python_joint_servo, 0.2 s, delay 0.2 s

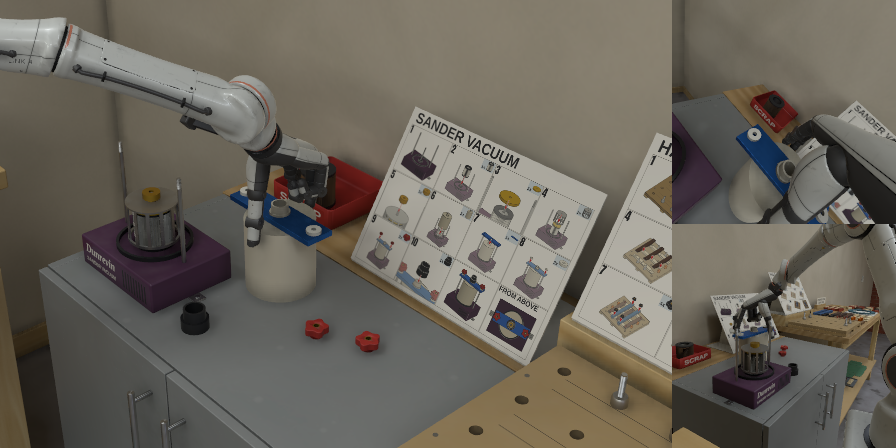R joints 45 26 88 23 56 -86, 602 -376 138, -1 0 -100, 100 9 -1, 135, tips 21 -11 176, 33 145 178, 9 146 178, -14 57 93, -30 56 85. Torso joints 435. Base. Camera -686 -1413 1114, 70 50 -51, 59 -81 1
arm.servo_j([0.784, 0.448, 1.529, 0.405, 0.982, -1.507])
arm.gripper.move(0.135)
arm.move_thumb(0.021, -0.011, 0.176)
arm.move_index(0.033, 0.145, 0.178)
arm.move_middle(0.009, 0.146, 0.178)
arm.move_ring(-0.014, 0.057, 0.093)
arm.move_little(-0.030, 0.056, 0.085)
torso.move(0.435)
base.move(0.000, 0.000, 0.000)

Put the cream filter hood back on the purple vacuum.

arm.servo_j([0.784, 0.453, 1.539, 0.420, 0.965, -1.516])
arm.gripper.move(0.120)
arm.move_thumb(0.021, -0.004, 0.177)
arm.move_index(0.033, 0.137, 0.178)
arm.move_middle(0.009, 0.137, 0.178)
arm.move_ring(-0.014, 0.057, 0.094)
